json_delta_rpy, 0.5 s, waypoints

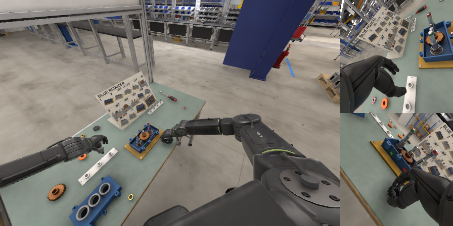R 511 -148 882, 0 0 -100, 62 78 0, 31, tips 13 18 104, 20 61 105, 6 61 105, -8 35 49, -18 34 44. L 525 200 1007, 1 0 -100, -98 22 -1, 42, tips 12 -12 104, 19 -66 105, 5 -66 105, -8 -34 55, -18 -33 50. Base. Head -20 45. Camera 131 -28 1564, 66 -24 -71, -34 -94 0

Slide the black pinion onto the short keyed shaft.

{"right": {"position": {"x": 0.0, "y": 0.4, "z": 25.0}, "rotation": {"roll": 0.1, "pitch": 0.0, "yaw": 0.0}, "grip": 0.19, "thumb": {"thumb_x": 1.1, "thumb_y": 9.6, "thumb_z": -1.5}, "index": {"index_x": -1.2, "index_y": -4.9, "index_z": -0.6}, "middle": {"middle_x": -1.0, "middle_y": -4.9, "middle_z": -1.0}, "ring": {"ring_x": -0.5, "ring_y": 0.8, "ring_z": -0.9}, "little": {"little_x": 0.2, "little_y": 0.4, "little_z": -0.6}}, "left": {"position": {"x": -41.8, "y": 131.7, "z": -20.7}, "rotation": {"roll": 0.1, "pitch": 0.3, "yaw": -12.1}, "thumb": {"thumb_x": 0.1, "thumb_y": 0.5, "thumb_z": 0.0}, "middle": {"middle_x": -0.3, "middle_y": 0.4, "middle_z": 0.0}, "ring": {"ring_x": 0.0, "ring_y": 0.3, "ring_z": -0.2}, "little": {"little_x": 0.2, "little_y": -0.1, "little_z": -0.2}}, "base": {"forward": 0.0, "left": 0.1, "turn_left": 0.0}}
